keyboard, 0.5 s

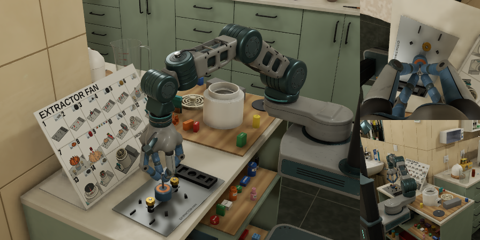R -58 700 991, 0 100 0, -47 0 88, 14, tips 0 -17 156, 16 0 155, 0 16 155, -16 0 155. Base. Camera 797, -1 47 88, 100 1 0

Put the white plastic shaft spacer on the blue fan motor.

> f11 x1
